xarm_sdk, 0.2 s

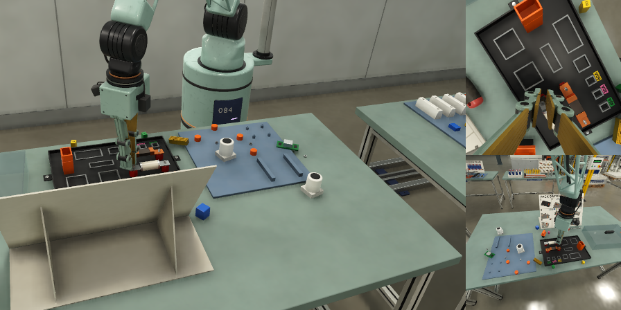R 606 -505 856, 0 0 -100, -79 62 0, 13. Base. Camera 1671 -719 1617, -74 37 -56, 38 92 10
arm.set_servo_cartesian([606.4, -505.0, 856.3, 179.9, 0.1, -128.2])
arm.set_gripper_position(63)
base.move(0.0, 0.0, 0.0)

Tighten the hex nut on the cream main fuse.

arm.set_servo_cartesian([610.8, -508.1, 856.3, 179.9, 0.1, -106.7])
